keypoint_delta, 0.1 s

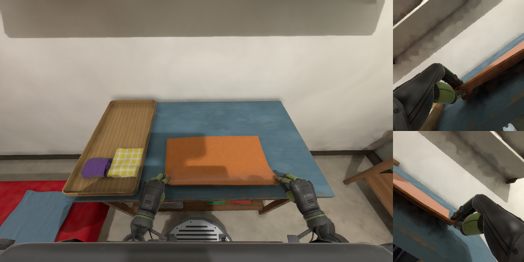R 329 568 207, -12 68 72, -12 -73 67, 0, tips 14 42 124, 26 50 126, 5 43 123, -10 43 56, -22 41 51. L -121 568 205, 14 67 73, -12 74 -66, 0, tips 16 -40 125, 25 -52 126, 5 -51 126, -10 -43 56, -22 -42 51. Base. Head 0 51. Camera 1381, 0 78 62, 100 0 0

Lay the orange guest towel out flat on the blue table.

R501507494498498502499498502t503520491i494487494m500495496r500500500l501500500 L500507495499502497500495503t501477490i496513495m499511493r500500500l501501501 B500500500 E500499
